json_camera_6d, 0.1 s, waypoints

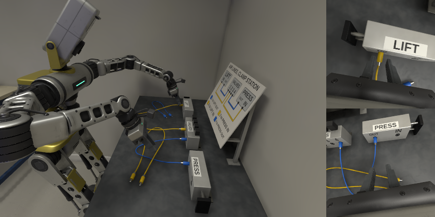R -42 146 669, 52 74 43, 7 46 -89, 28. L 118 -47 1243, 41 83 38, -8 45 -89, 28. Base. Camera 581, 5 -89 -45
{"right": {"position": [-0.042, 0.146, 0.669], "rotation": [0.853, -0.488, -0.184, 0.071, 0.459, -0.886], "gripper": 0.028}, "left": {"position": [0.118, -0.047, 1.243], "rotation": [0.907, -0.335, -0.256, -0.083, 0.454, -0.887], "gripper": 0.028}, "base": [0.000, 0.000, 0.000]}

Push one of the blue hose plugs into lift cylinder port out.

{"right": {"position": [-0.042, 0.146, 0.669], "rotation": [0.853, -0.488, -0.184, 0.071, 0.458, -0.886], "gripper": 0.028}, "left": {"position": [0.109, -0.063, 1.233], "rotation": [0.881, -0.298, -0.367, -0.216, 0.437, -0.873], "gripper": 0.028}, "base": [0.000, 0.000, 0.000]}
